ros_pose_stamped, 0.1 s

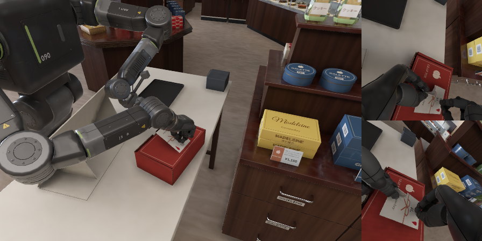R 499 5 916, 1 6 -100, 49 87 6, 0, tips 15 44 123, 24 49 125, 5 48 124, -10 43 56, -22 42 51. L 425 43 925, 81 -27 -53, 15 -77 62, 0, tips 16 -42 124, 25 -48 125, 8 -47 125, -11 -43 56, -22 -42 51. Base. Camera 667 -560 1470, -22 75 -62, 96 29 1
right_pose: {position: {x: 0.4985, y: 0.0050, z: 0.9162}, orientation: {x: -0.256, y: -0.966, z: -0.031, w: 0.002}}
right_gripper: {position: 0.0000}
right_thumb: {thumb_x: 0.0150, thumb_y: 0.0441, thumb_z: 0.1232}
right_index: {index_x: 0.0236, index_y: 0.0495, index_z: 0.1252}
right_middle: {middle_x: 0.0047, middle_y: 0.0479, middle_z: 0.1238}
right_ring: {ring_x: -0.0100, ring_y: 0.0426, ring_z: 0.0561}
right_little: {little_x: -0.0219, little_y: 0.0418, little_z: 0.0508}
left_pose: {position: {x: 0.4251, y: 0.0433, z: 0.9252}, orientation: {x: 0.847, y: 0.217, z: 0.409, w: 0.262}}
left_gripper: {position: 0.0000}
left_thumb: {thumb_x: 0.0163, thumb_y: -0.0420, thumb_z: 0.1238}
left_index: {index_x: 0.0247, index_y: -0.0485, index_z: 0.1251}
left_middle: {middle_x: 0.0076, middle_y: -0.0470, middle_z: 0.1249}
left_ring: {ring_x: -0.0105, ring_y: -0.0429, ring_z: 0.0562}
left_little: {little_x: -0.0221, little_y: -0.0418, little_z: 0.0509}
base: {forward: 0.0000, left: 0.0000, turn_left: 0.000}

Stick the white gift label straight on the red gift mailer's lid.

right_pose: {position: {x: 0.4982, y: 0.0057, z: 0.9161}, orientation: {x: -0.256, y: -0.966, z: -0.031, w: 0.002}}
right_thumb: {thumb_x: 0.0177, thumb_y: 0.0615, thumb_z: 0.1155}
right_index: {index_x: 0.0208, index_y: 0.0400, index_z: 0.1212}
right_middle: {middle_x: 0.0050, middle_y: 0.0406, middle_z: 0.1195}
right_ring: {ring_x: -0.0101, ring_y: 0.0428, ring_z: 0.0560}
right_little: {little_x: -0.0214, little_y: 0.0415, little_z: 0.0513}
left_pose: {position: {x: 0.4249, y: 0.0432, z: 0.9253}, orientation: {x: 0.847, y: 0.217, z: 0.409, w: 0.262}}
left_thumb: {thumb_x: 0.0153, thumb_y: -0.0600, thumb_z: 0.1158}
left_index: {index_x: 0.0209, index_y: -0.0391, index_z: 0.1210}
left_middle: {middle_x: 0.0047, middle_y: -0.0385, middle_z: 0.1201}
left_ring: {ring_x: -0.0107, ring_y: -0.0432, ring_z: 0.0561}
left_little: {little_x: -0.0218, little_y: -0.0418, little_z: 0.0509}
